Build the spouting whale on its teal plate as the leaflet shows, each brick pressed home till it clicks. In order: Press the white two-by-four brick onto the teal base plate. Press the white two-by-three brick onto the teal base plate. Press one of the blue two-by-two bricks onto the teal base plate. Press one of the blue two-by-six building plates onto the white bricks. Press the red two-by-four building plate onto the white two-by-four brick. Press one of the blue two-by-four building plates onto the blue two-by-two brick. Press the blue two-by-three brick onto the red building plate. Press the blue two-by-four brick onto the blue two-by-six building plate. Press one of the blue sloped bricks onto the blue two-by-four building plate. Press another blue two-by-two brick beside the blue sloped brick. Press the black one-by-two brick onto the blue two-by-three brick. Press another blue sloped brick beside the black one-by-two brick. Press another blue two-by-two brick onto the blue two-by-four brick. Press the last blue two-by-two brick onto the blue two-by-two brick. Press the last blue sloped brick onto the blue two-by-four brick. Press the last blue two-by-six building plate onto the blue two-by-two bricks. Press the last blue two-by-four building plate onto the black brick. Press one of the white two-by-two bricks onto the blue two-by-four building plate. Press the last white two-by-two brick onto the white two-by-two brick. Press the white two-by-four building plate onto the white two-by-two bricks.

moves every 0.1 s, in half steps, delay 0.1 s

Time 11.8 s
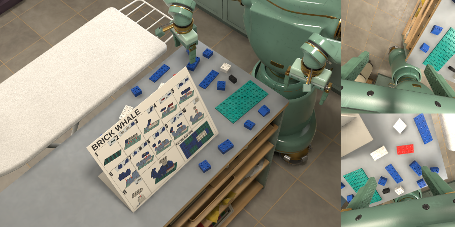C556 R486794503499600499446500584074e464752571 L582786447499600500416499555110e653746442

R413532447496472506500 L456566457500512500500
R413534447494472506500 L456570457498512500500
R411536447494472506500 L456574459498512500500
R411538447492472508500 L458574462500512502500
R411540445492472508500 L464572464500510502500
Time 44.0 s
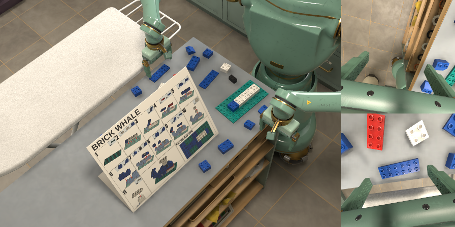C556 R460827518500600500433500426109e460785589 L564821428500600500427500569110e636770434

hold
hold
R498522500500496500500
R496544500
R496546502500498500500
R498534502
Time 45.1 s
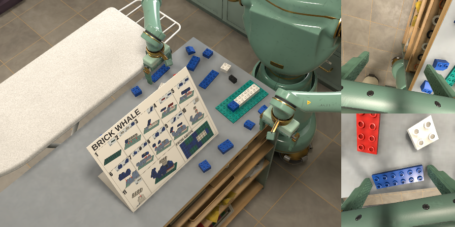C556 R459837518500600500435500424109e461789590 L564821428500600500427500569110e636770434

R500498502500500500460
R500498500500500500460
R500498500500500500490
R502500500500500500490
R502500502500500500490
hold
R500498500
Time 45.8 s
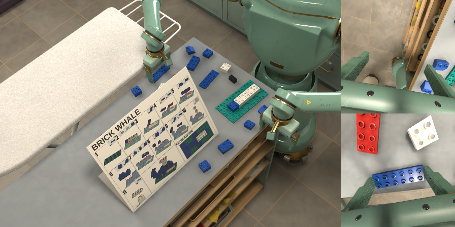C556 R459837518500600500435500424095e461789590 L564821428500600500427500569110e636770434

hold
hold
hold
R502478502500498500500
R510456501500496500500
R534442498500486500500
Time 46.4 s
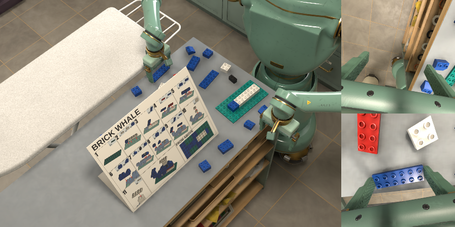C556 R459835518500600500435500424095e461788589 L564821428500600500427500569110e636770434

R560438495500474500500
R581446491500464500500
R595462483500456500500
R603474478502452500500
R606482474502452500500
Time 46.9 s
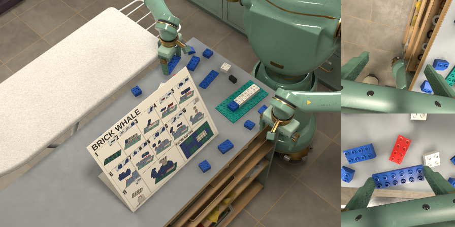C556 R476821516500600499457499410095e459784583 L564821428500600500427500569110e636770434

R604490468500450498500
R602494464500450498500
R601498458500450498500
R599502452500450498500
R595504445500450500500
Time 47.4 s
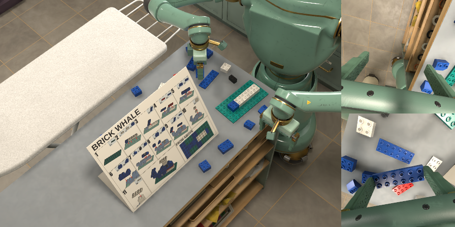C556 R503819506500600500502500400095e461783560 L564821428500600500427500569110e636770434

R591508443498450500500
R590512439498452498500
R586516435498452498500
R578522434498454498500e561516417
R568524438498460500500
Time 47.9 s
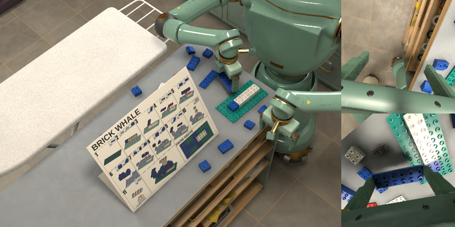C556 R528821490500600501546501411095e473786531 L564821428500600500427500569110e636770434

R551526453498470500500
R532526470498482498500
R515518485498492498500
R504508496
hold
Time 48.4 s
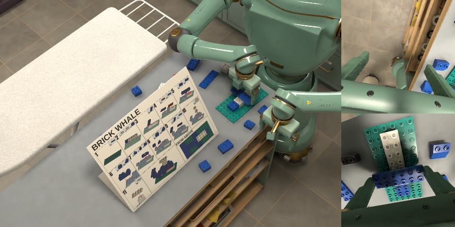C556 R539828479500600501566500425095e484792520 L564821428500600500427500569110e636770434

hold
hold
R502502502
R502506502
R502506502
R502504502
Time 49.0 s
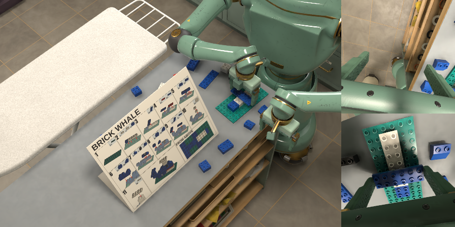C556 R539829479500600500566500425095e484793520 L564821428500600500427500569110e636770434

R502504502
R502506502
R502508502
R502512502
R502514500
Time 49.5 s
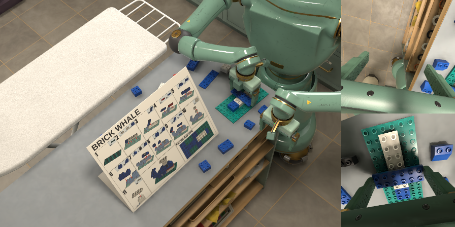C556 R540830479500600500566500425095e484794521 L564821428500600500427500569110e636770434

R502514500 L500500500
hold
hold
R500506502
R500500500
hold
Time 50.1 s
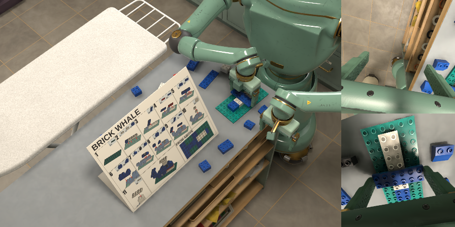C556 R540831479500600500566500425095e484794521 L564821428500600500427500569110e636770434

R500500502500500500515
hold
hold
R502498500
hold
hold
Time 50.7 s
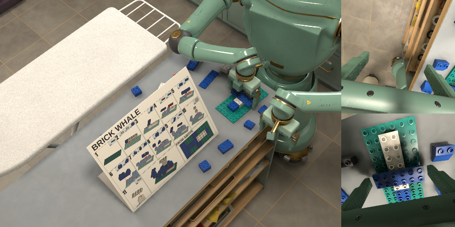C556 R540831479500600500566500425110e484794521 L564821428500600500427500569110e636770434

hold
R500478502
R496458504500504500500e494466498
R479446511500518500500e481452509
R463444520500534500500e466442526
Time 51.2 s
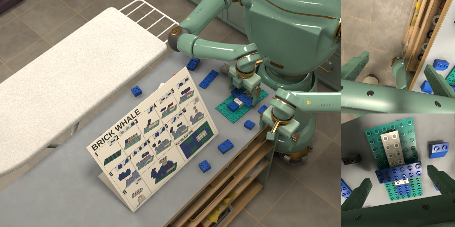C556 R538823480500600500561500421110e482788521 L564821428500600500427500569110e636770434

R446454529500548500500e455446544
R436470534500558500460e451458557
R432482536502562500460e452468563
R432490536502562500460
R430496534500562500468
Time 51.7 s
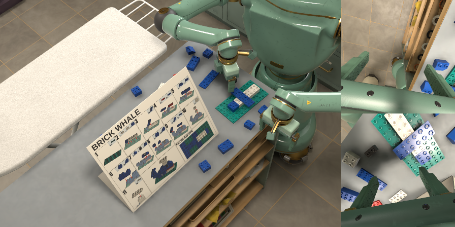C556 R523816488500600500519500402070e472778533 L564821428500600500427500569110e636770434

R430502536500562500500
R432504536502562500500
R434506534502562500500
R432510534502562500500
R432512534500562502500
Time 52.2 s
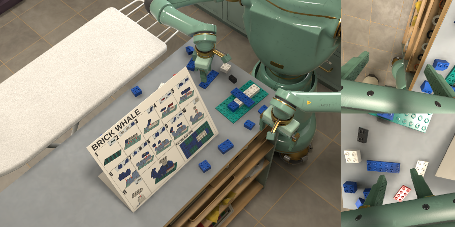C556 R504817497501600500461500408048e463774553 L564821428500600500427500569110e636770434

R432514536500562502500
R432518536500560500500
R436522532500558500500
R442526529502552500500
R459528522502540500500
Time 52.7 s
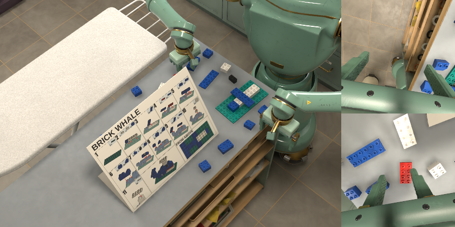C556 R484823507501600500415500447048e459776574 L564821428500600500427500569110e636770434

R473526515500526500500
R488516507500512502500
hold
hold
hold
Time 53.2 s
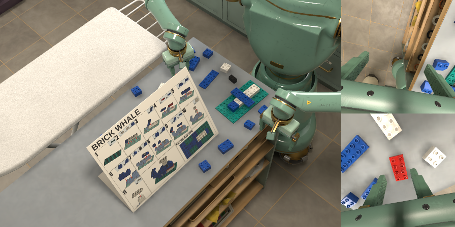C556 R481827509500600500409500458048e459777577 L564821428500600500427500569110e636770434

R498522502
R498544502500498500500
R498546502
R500534500
R500520500
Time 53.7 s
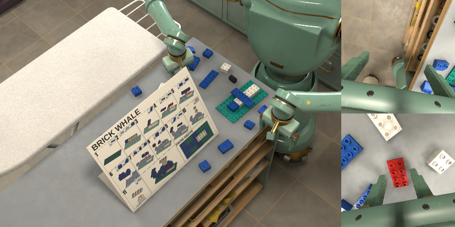C556 R480835509500600501410500457048e459780577 L564821428500600500427500569110e636770434

R500508500
hold
hold
R502498502498500500460
R502498502500500500460
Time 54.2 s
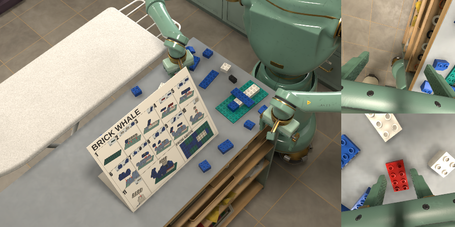C556 R480837509500600500410500457048e459782578 L564821428500600500427500569110e636770434

R500500502500500500461
R500500500
hold
hold
R510480499500492500500
R522462493500482500500
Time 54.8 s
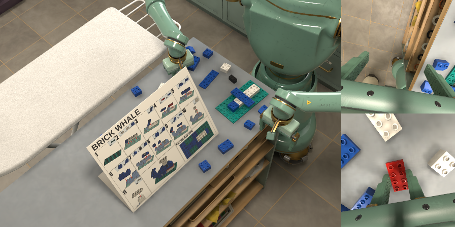C556 R480837509500600500410500457031e459782578 L564821428500600500427500569110e636770434

R549454487500462500500
R573458480502444500500
R586462475502436500500
R590468473500434500500e510496422
R590474473500432498500
